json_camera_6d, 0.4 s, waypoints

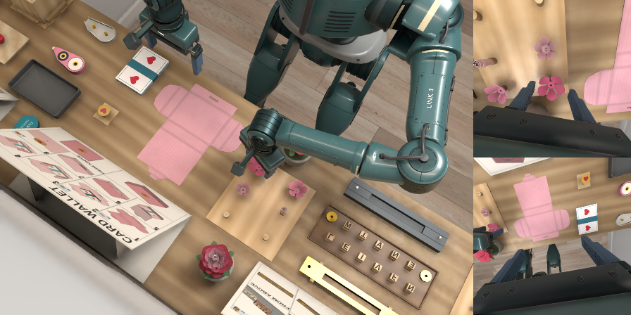R -134 -221 1011, -2 35 93, -83 -53 19, 110. L 55 12 1142, -2 35 94, -59 -76 27, 65. Base. Camera 1120, 2 -35 -94
{"right": {"position": [-0.134, -0.221, 1.011], "rotation": [-0.557, 0.774, -0.303, -0.831, -0.525, 0.185], "gripper": 0.110}, "left": {"position": [0.055, 0.012, 1.142], "rotation": [-0.807, 0.547, -0.221, -0.590, -0.760, 0.273], "gripper": 0.065}, "base": [0.000, 0.000, 0.000]}

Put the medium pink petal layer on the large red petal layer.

{"right": {"position": [-0.134, -0.221, 1.011], "rotation": [-0.557, 0.774, -0.302, -0.831, -0.525, 0.185], "gripper": 0.110}, "left": {"position": [0.055, 0.015, 1.150], "rotation": [-0.807, 0.547, -0.222, -0.590, -0.760, 0.273], "gripper": 0.057}, "base": [0.000, 0.000, 0.000]}
